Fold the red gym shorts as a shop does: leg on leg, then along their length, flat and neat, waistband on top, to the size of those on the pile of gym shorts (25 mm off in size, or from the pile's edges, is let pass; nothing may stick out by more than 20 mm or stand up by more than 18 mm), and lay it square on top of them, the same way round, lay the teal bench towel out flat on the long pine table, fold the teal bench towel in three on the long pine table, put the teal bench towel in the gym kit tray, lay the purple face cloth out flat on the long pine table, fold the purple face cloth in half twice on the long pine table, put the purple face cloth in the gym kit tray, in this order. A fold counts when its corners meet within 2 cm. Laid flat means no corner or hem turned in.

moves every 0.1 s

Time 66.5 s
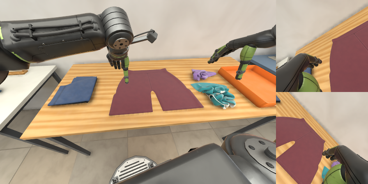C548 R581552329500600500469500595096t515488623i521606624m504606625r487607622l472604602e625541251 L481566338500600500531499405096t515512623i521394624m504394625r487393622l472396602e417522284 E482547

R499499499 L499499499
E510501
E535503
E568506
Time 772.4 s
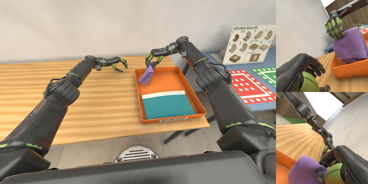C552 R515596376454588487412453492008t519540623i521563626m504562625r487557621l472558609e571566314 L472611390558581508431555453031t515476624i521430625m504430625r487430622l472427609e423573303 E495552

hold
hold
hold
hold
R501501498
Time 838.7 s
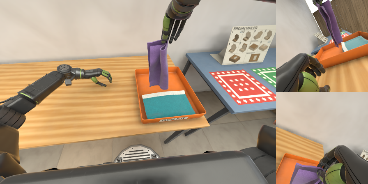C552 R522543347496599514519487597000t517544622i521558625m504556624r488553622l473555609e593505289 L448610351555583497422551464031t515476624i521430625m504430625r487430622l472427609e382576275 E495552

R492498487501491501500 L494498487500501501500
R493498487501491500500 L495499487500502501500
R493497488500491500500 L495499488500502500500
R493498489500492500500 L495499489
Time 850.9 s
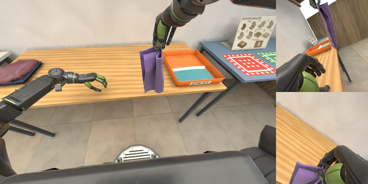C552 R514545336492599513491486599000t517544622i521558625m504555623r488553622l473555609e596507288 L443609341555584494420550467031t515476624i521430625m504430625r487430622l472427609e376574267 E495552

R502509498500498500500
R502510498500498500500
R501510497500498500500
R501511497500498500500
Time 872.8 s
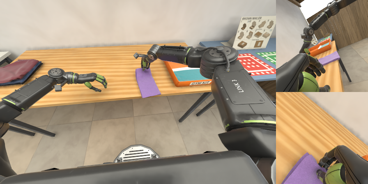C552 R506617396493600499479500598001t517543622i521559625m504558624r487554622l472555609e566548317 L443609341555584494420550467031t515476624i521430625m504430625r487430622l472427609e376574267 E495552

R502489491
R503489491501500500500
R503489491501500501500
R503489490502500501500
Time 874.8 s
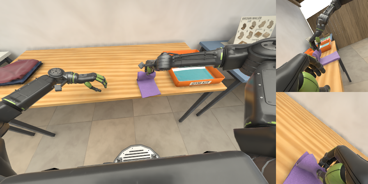C552 R512607370489598516479482596001t517543622i521559626m504557625r487554622l472555609e589538308 L443609341555584494420550467031t515476624i521430625m504430625r487430622l472427609e376574267 E495552

R504505486504500500500
R504505487504500501500
R503505487503500501500
R503505488503500501500
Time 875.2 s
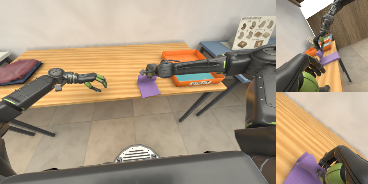C552 R513609365488597521480477595000t517543622i521560626m504557625r487554622l472555609e593541307 L443609341555584494420550467031t515476624i521430625m504430625r487430622l472427609e376574267 E495552

R503505489503500501500
R502506490503500500500e503505499
R502506491503500500500e503505499
R502506491503500501500e502507499
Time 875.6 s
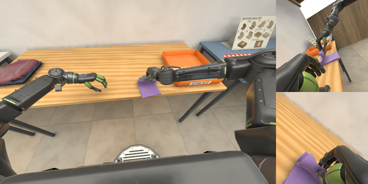C552 R514612362487596526480472594000t517543622i521560626m504557625r487554622l472555609e595544306 L443609341555584494420550467031t515476624i521430625m504430625r487430622l472427609e376574267 E495552

R503507491503500501500i499488496
R503507492503500500500
R502506493503500500500
R502506494502500501500r500499500
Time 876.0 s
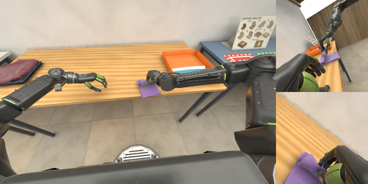C552 R514615359487594530480468593000t517543622i521559626m504557625r487554622l472555609e596547305 L443609341555584494420550467031t515476624i521430625m504430625r487430622l472427609e376574267 E495552

R501506494502500501500
R501506494502500500500
hold
hold
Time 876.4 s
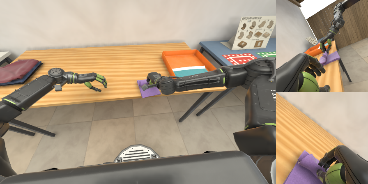C552 R514617357486594532480466592000t517543622i521559626m504557625r487553622l472555609e597550305 L443609341555584494420550467031t515476624i521430625m504430625r487430622l472427609e376574267 E495552

hold
hold
hold
R500500500
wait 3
R501500497502500501500
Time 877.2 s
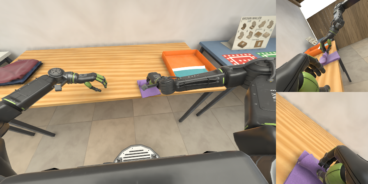C552 R514617358486594532480466592000t517543622i521559626m504557625r487553622l472555609e597550305 L443609341555584494420550467031t515476624i521430625m504430625r487430622l472427609e376574267 E495552

R502502495504500501500
R502504494505500501500
R502504494506500501500
R502504494506500501500
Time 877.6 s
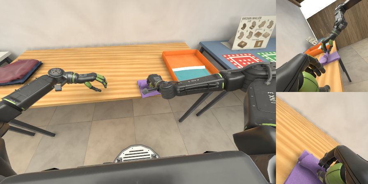C552 R515619356485591538481459589000t517543622i521560626m504557625r487553622l472555609e598554304 L443609341555584494420550467031t515476624i521430625m504430625r487430622l472427609e376574267 E495552

R502505493506500501500
R502505494507500501500
R502505494508500501500
R502505494508500502500e499511499
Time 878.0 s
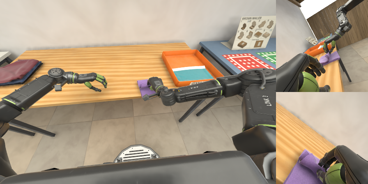C552 R515621354483587547482450585000t517543621i521560626m504557625r487553622l472555609e599560303 L443609341555584494420550467031t515476624i521430625m504430625r487430622l472427609e376574267 E495552

R502505494507500502500
R501505495507500501500
R501505495507500501500
R501504496507500502500
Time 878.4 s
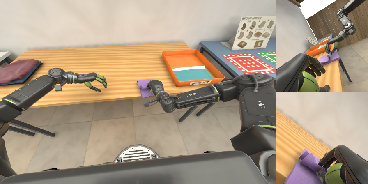C552 R515623352481581556483441579000t517543621i521560626m504557625r487553622l472555609e599564302 L443609341554584494420550467031t515476624i521430625m504430625r487430622l472427609e376574267 E495552

R501504496507500502500
R502504497507500501500
R501503497506500501500
R501502497505500501500
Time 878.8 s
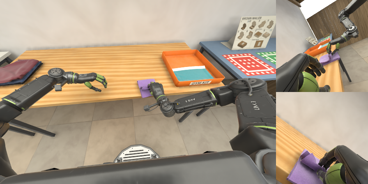C552 R516624351479574564485433573000t517544621i521560626m504557625r487553622l472555609e598569301 L443609341554584494420550467031t515476624i521430625m504430625r487430622l472427609e376574267 E495552

R501502497504500501500
hold
R500500499501500500500
hold
